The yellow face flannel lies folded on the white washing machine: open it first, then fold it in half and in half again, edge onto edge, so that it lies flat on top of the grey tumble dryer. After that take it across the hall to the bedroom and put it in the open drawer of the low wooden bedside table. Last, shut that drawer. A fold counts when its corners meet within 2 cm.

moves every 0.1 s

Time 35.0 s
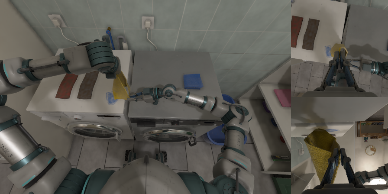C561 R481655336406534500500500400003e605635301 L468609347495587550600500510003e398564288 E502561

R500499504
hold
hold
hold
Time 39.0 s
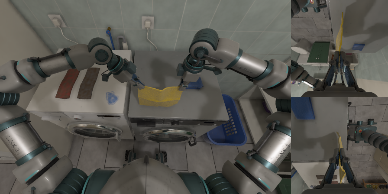C561 R543616330499600500496500400002e612575289 L497615332556583497505500600003e397572294 E502561

R506531527e493513514 L504534526
R503538533500500499500e492518517 L502539532
R501542534e491520518 L501542533
R500542534 L501541533
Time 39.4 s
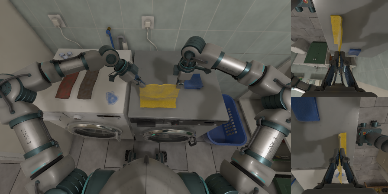C561 R544633343501600499496499400002e608582294 L498632345557582497504501600003e400581301 E502561

R500541533 L501541533
R501540534 L501540534e516526519
R501537535 L500536535e518525518
R501533536 L501532535e520525517
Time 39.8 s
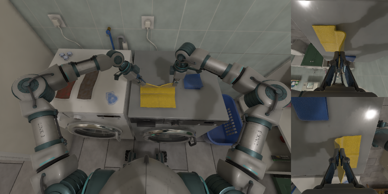C561 R545650359501600499496499400002e603591302 L498649360557582496504501600003e407592309 E502561

R501529536 L501528536e523524517
R500526537 L501526537e527524516
R500524537 L501523537
R500525536 L501523536
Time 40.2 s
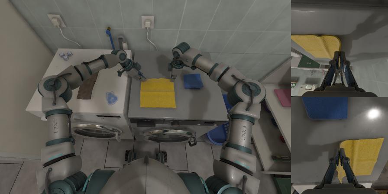C561 R546661374500600499496499400002e593598308 L498661376557582496504502600003e417601315 E502561

R500523532 L501520532
R501521526 L501517526
R500517516 L501511516
R500514508 L501506507
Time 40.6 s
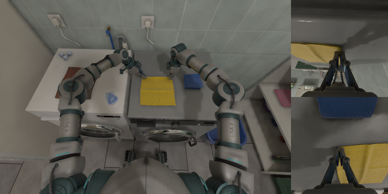C561 R546670384501600499496499400002e583606312 L499668385557582496504501600003e428610318 E502561

R500507502 L500501502
hold
R499499498
hold
hold
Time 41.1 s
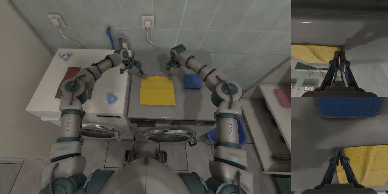C561 R546671385500600500496500400002e582607313 L499668386557582497504501600003e429611319 E502561

hold
R499484490 L499486489
R498469482 L498474480
R498461476 L497467475e479477492
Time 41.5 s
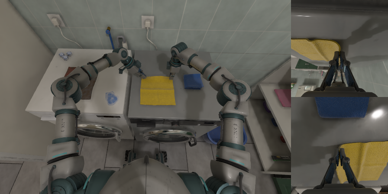C561 R545664380501600501497501400002e586603311 L499662381557582498504500600003e424607317 E502561

R498463474 L497469472e481478492
R498468472 L497471470e479480490
R497473470e515484490 L497474468e478483489
R498479468e515486490 L497479466e481484489
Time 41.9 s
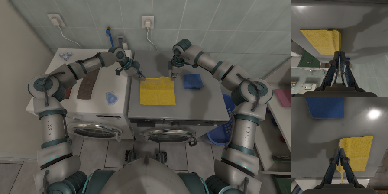C561 R544652368501600501496501400002e595595306 L497651369557582498503500600003e413597312 E502561

R498482468e515488490 L497483466e483486489
R498495468 L497495465e484493491
R497506469 L497506466e484497491
R497514471 L497514469
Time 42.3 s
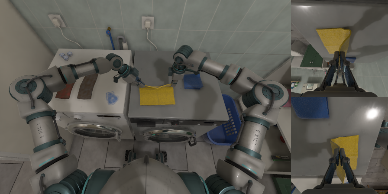C561 R543652356501600501496501400002e602592302 L496651355557582498504500600003e405592308 E502561

R498517472 L498517470
R498519475 L498519473
R498520478 L498520476
R499521481 L498521479
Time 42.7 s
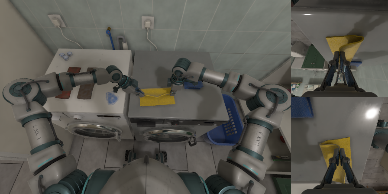C561 R542661346501600500496500400002e607595300 L496660345557582498504500600003e400593305 E502561

R499520483 L498520482
R499511489 L499511489
L500502495
hold
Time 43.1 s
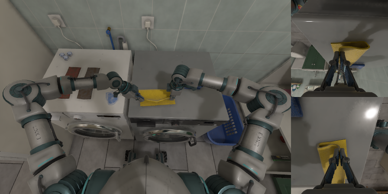C561 R542665343500600500496500400002e609597300 L495665341557582498504500600003e398595305 E502561

R500499499
hold
L500499499500500499500
hold
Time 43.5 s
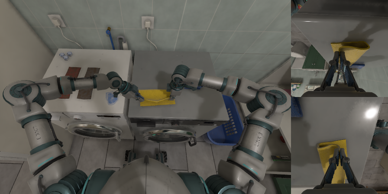C561 R542665343500600500496500400002e609597300 L495665341557582497504500600003e398595305 E502561

R500499499
hold
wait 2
R500503502 L499503496
R500507504500500500525 L499507494500500500524
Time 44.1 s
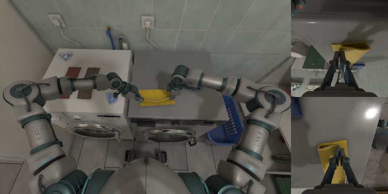C561 R542667344500600500496500400002e608598300 L495666340558582497504500600003e398595305 E502561

R499506498 L500506491e502499501
R500501491500500500540 L500501489500500500540e502496500
R500497487501500500540 L500497487500500500540e498497498
R501495487501500500525 L498495487500500500527
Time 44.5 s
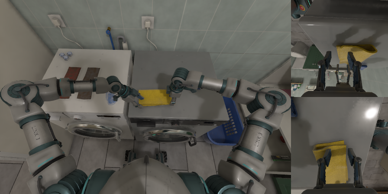C561 R542667340500600500497500400055e609598300 L495667336558582497504501600055e397594304 E502561

R504487490500500500500 L494487490
R509479492e507490492 L491479493
R511474493e509488490 L489473493
R511475493e508491491 L489475493
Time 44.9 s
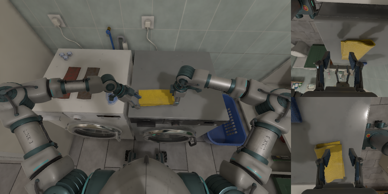C561 R546659337500600500496500400055e613595296 L491658333558582498504500600055e393591300 E502561

R507483495e504495495 L493484496
Re501499499 L498495498
hold
hold
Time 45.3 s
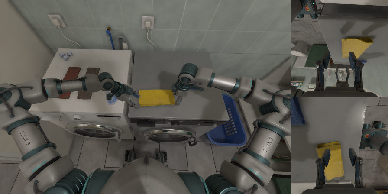C561 R547657337500600500496500400055e615593294 L490656333558582497504501600055e391590298 E502561

R500499501501493501500 L494496492501502503497
R500499504501485501500 L488493486502504506496
R499499505502482501500 L486493484502505507500
R499500505502482501497 L486493484502505507500
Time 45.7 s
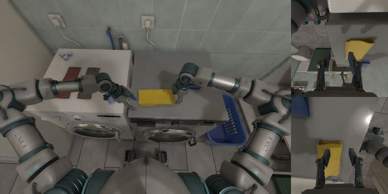C561 R547657339498600502517502401055e615594294 L485654328551586496510499600051e389587295 E502561

R500500505502482502500 L486493484502504507500
R500499505502482502500 L486493484502504507495
R499499504502482501500 L487493484501505507500
R499500505502482501500 L487493484501505507500
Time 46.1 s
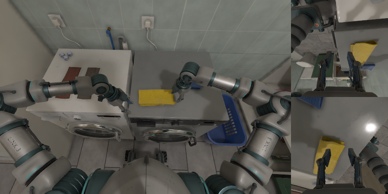C561 R547657341496600503540504408052e615596295 L480652322543590496515497599046e387583291 E502561

R499500505502482501500 L486494484501505507500e498489492
R500499505502482502500 L486493484502505507496e498490492
R500499504502482502500 L486493484502505507500
R500500504502483501497 L486493484501505507500
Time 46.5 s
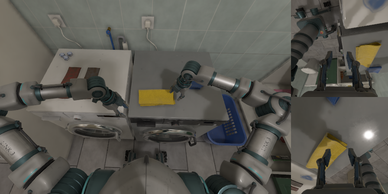C561 R546658344492600504565508425052e616598295 L473649315532595496524496597042e384580287 E502561

R499500505502483501500 L486493484501504507500
R499499505502482501500e498502502 L486493484501504507496
R499499505502482502500 L487493485501505507500
R500499505502482502500 L487493484502505507500
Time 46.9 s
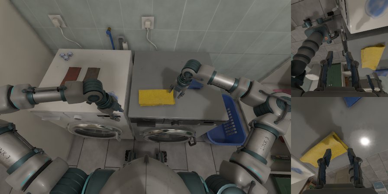C561 R546659347489599504583511445049e616600296 L467647309523597496530497595038e383578284 E502561

R500500505501482501500 L486493484502505507500
R500499505502482501500 L486493484501505507496
R499500504502482501500 L486493484501505507500
R499500504502482502497 L486493484502505508500
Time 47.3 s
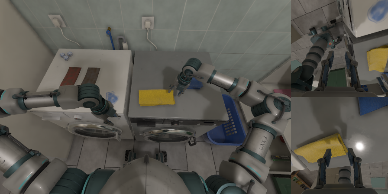C561 R546659349486599502594514469048e615602296 L461645302513599497537498593034e381576279 E502561

R499499505502482502500 L486492484502504508500
R500499505502483501500 L487493484501504507496
R500500505502483501500e496502504 L487493485501505507500
R500499504502484501500e496501503 L487493486501505506500e499495491
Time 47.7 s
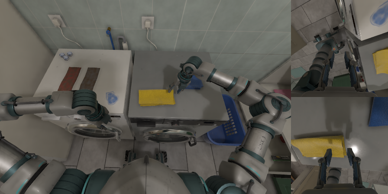C561 R546659351483599500598517495046e614602297 L455641296502600500544499590030e379574275 E502561

R500499502501489501500 L492495491501503504500e500494494
hold
L500499498
hold
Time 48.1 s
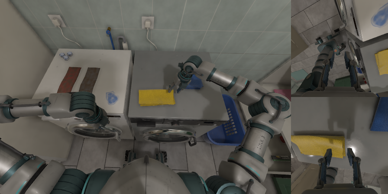C561 R546659352483598500598517502046e614603297 L454641294500600500545500589030e379573273 E502561

R500501499
R498515498
R497529498
R498528498
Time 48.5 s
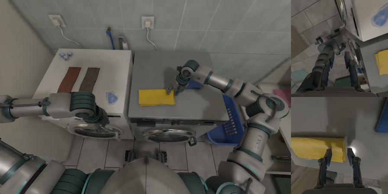C561 R545668352483599500599517502046e614606298 L454641294500600500545500589030e379573273 E502561

R499518499500500500489
R497507498
R495501498501500500481
R495499499
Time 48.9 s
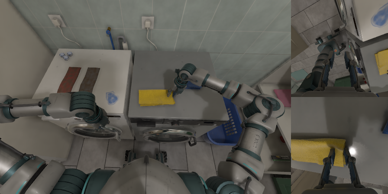C561 R543671352483599500599517502023e613608299 L454641294500600500545500589030e379573273 E502561

R495499499500500500490
R495498499500500500490
R495498499500500500492
R495498499500500500493
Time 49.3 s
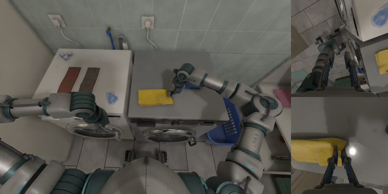C561 R541671352483599500599517502007e612608300 L454641294500600500545500589030e379573273 E502561

R495499499
R497499499
hold
hold
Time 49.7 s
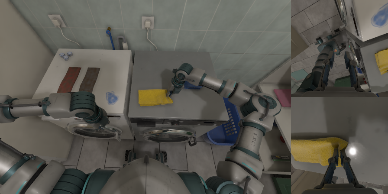C561 R540671352483599500599517502005e611608300 L454641294500600500545500589030e379573273 E502561

R491483498e493490504
R482469498
R477464498500500498500
R476469498500500496500
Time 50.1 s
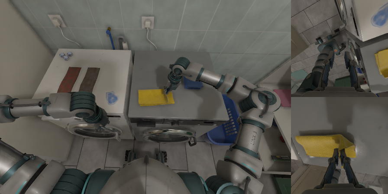C561 R532660351485599500599515502005e606603303 L454641295500600500545500589030e379573273 E502561

R474475499500500490500 L500499499
R472482499500500485500
R469489498501500483500
R469495498501500484500
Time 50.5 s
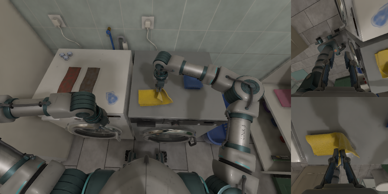C561 R520654351506600500600494502005e589595310 L454641294500600500545500589030e379572273 E502561

R469503498500500486500
R470511498500500489500
R473517498501500492500e458503507
R477519498501500494500e464506505
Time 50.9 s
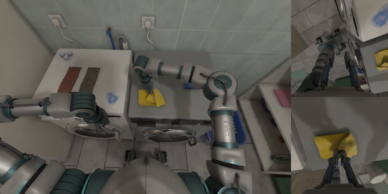C561 R508659351521598500598479502005e570594314 L454641295500600500545500589030e380572273 E502561

R480519498501500495500
R482519498500500496517
R486510499
R490500499501500500539
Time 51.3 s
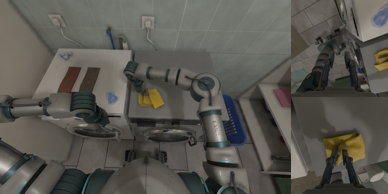C561 R501665351526596500596474501023e558598315 L455641294500600500545500589030e380572273 E502561

R492494498
R492491498
R490481499
R490471499500500501500
